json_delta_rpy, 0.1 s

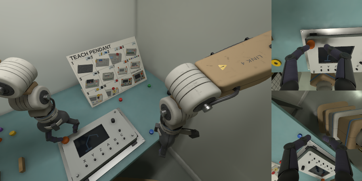R 269 -81 101, 0 0 -100, -99 17 0, 32, tips 0 -25 146, 0 24 147. L 288 305 82, 0 0 -100, 65 -76 0, 40, tips 0 29 146, 0 -28 147. Base. Camera 99 8 563, 69 4 -72, 7 -100 0

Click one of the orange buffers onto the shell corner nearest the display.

{"left": {"position": {"x": 1.5, "y": -1.0, "z": -4.6}}}
